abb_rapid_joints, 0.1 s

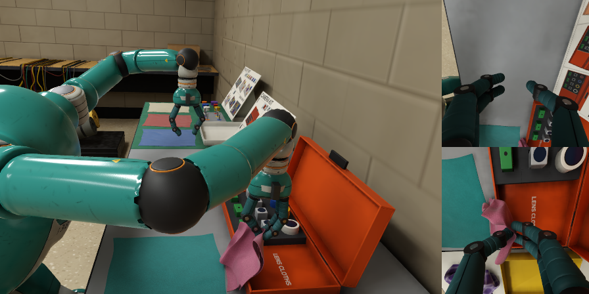R joints 117 59 -72 85 97 -95 53, 583 -165 104, -2 0 -100, 100 -1 -2, 0, tips 0 -11 144, 12 1 146, -12 1 145. L joints 123 100 -75 115 -70 96 45, 443 339 175, 0 0 -100, 100 2 0, 36, tips 0 27 145, 12 -26 146, -12 -26 146. Torso joints 335. Base. Camera 377 -771 518, 16 93 -34, 99 -15 5
T_ROB_R: MoveAbsJ [117.1,59.1,-72.1,84.9,96.7,-94.8,53.3], vmax, fine, tool0;
T_ROB_R: g_MoveTo 0.0;
T_ROB_R: Set_thumb [0.0,-11.3,144.4];
T_ROB_R: Set_index [11.5,1.2,146.0];
T_ROB_R: Set_middle [-11.5,0.8,145.3];
T_ROB_L: MoveAbsJ [123.0,100.4,-74.9,114.8,-70.4,96.2,44.7], vmax, fine, tool0;
T_ROB_L: g_MoveTo 35.7;
T_ROB_L: Set_thumb [0.0,27.1,145.4];
T_ROB_L: Set_index [11.5,-25.7,146.5];
T_ROB_L: Set_middle [-11.5,-25.7,146.2];
Set_torso [334.7];
Set_base [0.0,0.0,0.0];

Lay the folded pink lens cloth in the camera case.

T_ROB_R: MoveAbsJ [116.8,57.3,-73.7,80.8,95.9,-93.2,50.8], vmax, fine, tool0;
T_ROB_R: Set_thumb [0.0,7.6,134.8];
T_ROB_R: Set_index [11.5,-13.7,138.0];
T_ROB_R: Set_middle [-11.5,-12.1,138.2];
T_ROB_L: MoveAbsJ [122.9,100.3,-75.0,114.8,-70.4,96.1,44.7], vmax, fine, tool0;
T_ROB_L: Set_thumb [0.0,27.2,145.3];
T_ROB_L: Set_index [11.5,-25.7,146.4];
T_ROB_L: Set_middle [-11.5,-25.8,146.1];
Set_base [0.0,0.1,0.0];
